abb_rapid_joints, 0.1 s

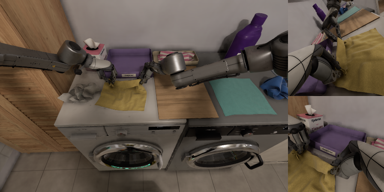R joints 84 45 -106 100 28 -23 119, 685 13 45, -10 49 -87, 98 21 0, 0, tips 17 42 135, 26 53 135, 6 53 136, -11 51 132. L joints 85 58 -116 82 -11 28 92, 684 181 39, 3 -10 -99, -35 93 -10, 0, tips 18 -46 132, 25 -60 135, 7 -59 135, -11 -55 131. Torso joints 706. Base. Head 0 49. Camera 137 1 552, 65 0 -76, 0 -100 0
T_ROB_R: MoveAbsJ [83.6,44.6,-106.5,99.8,28.0,-22.8,118.9], vmax, fine, tool0;
T_ROB_R: g_MoveTo 0.0;
T_ROB_R: Set_thumb [17.1,42.1,135.1];
T_ROB_R: Set_index [26.4,52.9,135.3];
T_ROB_R: Set_middle [6.4,53.5,136.4];
T_ROB_R: Set_ring [-11.3,51.2,131.7];
T_ROB_L: MoveAbsJ [85.5,58.2,-116.2,82.0,-10.6,27.6,91.8], vmax, fine, tool0;
T_ROB_L: g_MoveTo 0.0;
T_ROB_L: Set_thumb [18.0,-46.3,132.4];
T_ROB_L: Set_index [25.1,-59.8,135.0];
T_ROB_L: Set_middle [6.9,-59.0,134.6];
T_ROB_L: Set_ring [-10.9,-55.2,131.1];
Set_torso [706.4];
Set_base [0.0,0.0,0.0];
Set_head [0.0,48.8];

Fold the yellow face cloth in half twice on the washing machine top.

T_ROB_R: MoveAbsJ [83.3,44.7,-106.2,99.9,27.5,-23.1,119.0], vmax, fine, tool0;
T_ROB_R: Set_thumb [20.7,74.7,120.9];
T_ROB_R: Set_index [20.7,36.3,127.4];
T_ROB_R: Set_middle [5.9,43.2,131.0];
T_ROB_R: Set_ring [-11.3,51.8,131.8];
T_ROB_L: MoveAbsJ [85.5,58.4,-116.1,82.4,-10.7,27.2,91.8], vmax, fine, tool0;
T_ROB_L: Set_thumb [19.0,-60.1,126.3];
T_ROB_L: Set_index [23.0,-49.4,130.9];
T_ROB_L: Set_middle [6.4,-55.4,133.0];
Set_base [0.1,-0.1,0.0];
